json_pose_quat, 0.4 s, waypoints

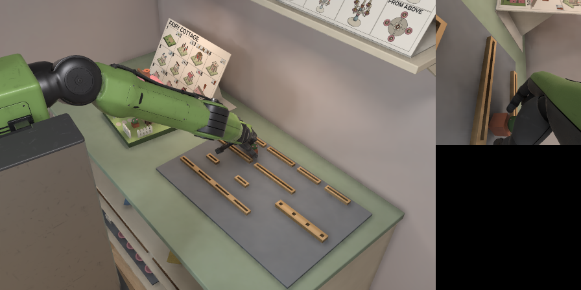R 189 -757 857, -22 -50 -84, 91 -41 0, 29, tips 15 16 124, 15 77 126, 7 43 74, -10 40 66. Base. Camera -720 2 1859, 64 -43 -64, -55 -84 1
{"arm": {"position": [0.189, -0.757, 0.857], "rotation": [0.155, 0.804, 0.522, -0.240], "gripper": 0.029, "thumb": [0.015, 0.016, 0.124], "index": [0.015, 0.077, 0.126], "middle": [0.007, 0.043, 0.074], "ring": [-0.010, 0.040, 0.066]}, "base": [0.000, 0.000, 0.000]}

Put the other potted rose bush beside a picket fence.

{"arm": {"position": [0.188, -0.757, 0.857], "gripper": 0.019, "thumb": [0.015, 0.023, 0.124], "index": [0.015, 0.070, 0.126]}}
